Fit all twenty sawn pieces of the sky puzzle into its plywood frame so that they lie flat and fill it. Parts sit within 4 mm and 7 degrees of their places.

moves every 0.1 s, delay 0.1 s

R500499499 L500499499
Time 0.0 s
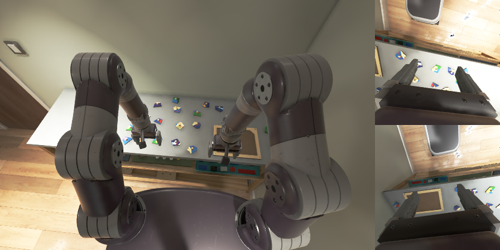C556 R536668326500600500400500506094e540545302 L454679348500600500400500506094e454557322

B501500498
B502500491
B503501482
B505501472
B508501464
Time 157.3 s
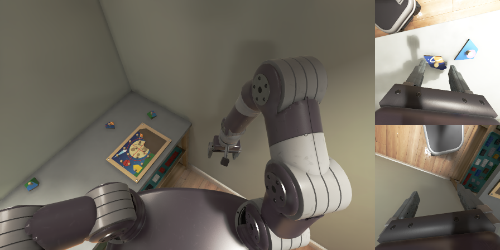C556 R536670327500600500400500506094e541547304 L362698222499600500418500443058e388577233

hold
hold
L502500500500500500491
L502502500
L501504500500500500490
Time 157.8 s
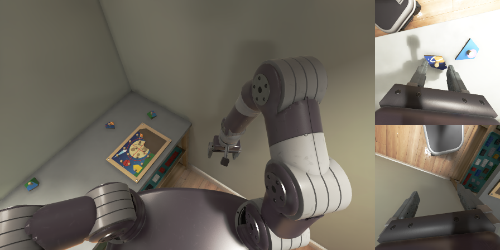C556 R536670327500600500400500506094e541547304 L362699222499600500418500443049e388578233

L501505500
L501505500500500500491
L501505500
L501505500
L500505500
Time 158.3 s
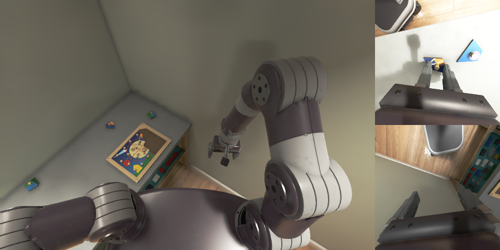C556 R536670327500600500400500506094e541547304 L362702222500600500418500443029e387580233

L500505500
L501503501
hold
hold
L501499500500500500471
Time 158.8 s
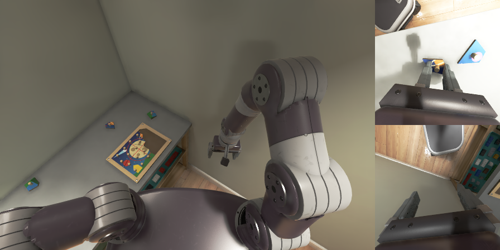C556 R536670327500600500400500506094e541547304 L362704222500600500418500443029e386582233

hold
hold
hold
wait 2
L501496501
L501491503
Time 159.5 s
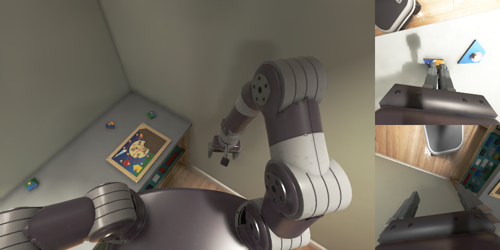C556 R536670327500600500400500506094e541547304 L362704222500600500418500443011e386582233

L505482510
L510475519500501500500
L518476534500502499500
L523482547501502498500
L527489556501503497500
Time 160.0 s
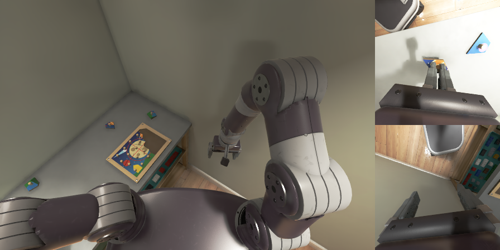C556 R536670327500600500400500506094e540547304 L369693236500600500417500444011e388570243

L529493561501503497500
L531495563501503498500
L532495563500504498500
L531495561500504498500
L530495561499503497500
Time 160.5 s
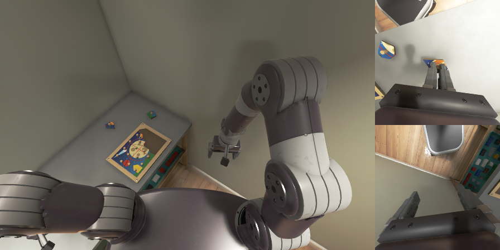C556 R536670327500600500400500506094e540547304 L385691269503600500414503450011e389564269

Re500500501 L529496560498503498500e521497559
L527496560498503499500
L527495560498503499500
L526496561499504499500
L525497562499504500500
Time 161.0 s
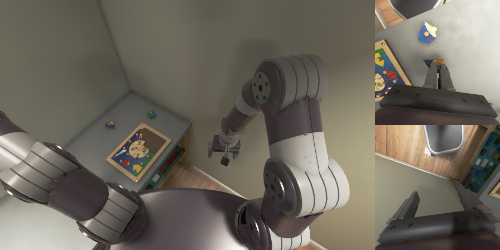C556 R536669327500600500400500506094e540546303 L400690298505600496411502454011e397563296

L526498563499503500500
L525499564499503501500
L525499565500503502500
L527500563501503501500
L531503561502503500500
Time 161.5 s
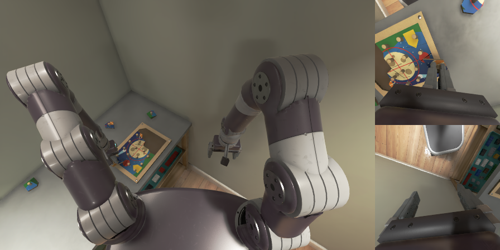C556 R536669326500600500400500506094e540546303 L415690334502600494408500460011e421565324

L531503563502504499500
L530504562503503497500
L530503560503503495500
L529502557503503494500
L525502548503503494500
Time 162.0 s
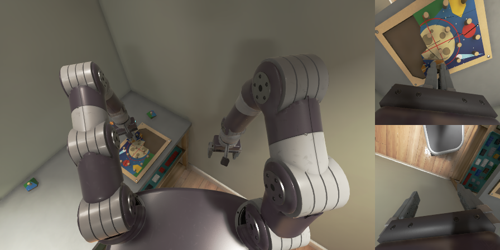C556 R536669326500600500400500506094e540546303 L430692364506600496406504465011e434572334

L521504538503502494500
L514509526503501494500
L508512515
L504510506502500497500
L502506501
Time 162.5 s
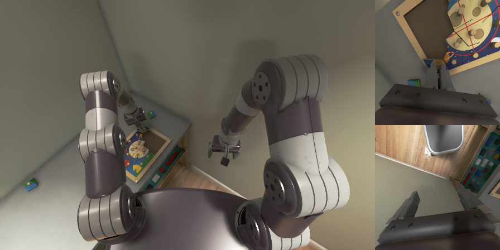C556 R536669326500600500400500506094e540546303 L438697379515599499406514468011e438584339

hold
L500500499
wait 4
L501499498
hold
hold
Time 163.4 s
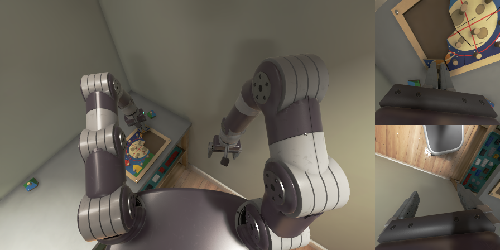C556 R536669326500600500400500506094e540546303 L438698379515599500406514468011e437585340

L500499499
hold
hold
L501500499
L501501499
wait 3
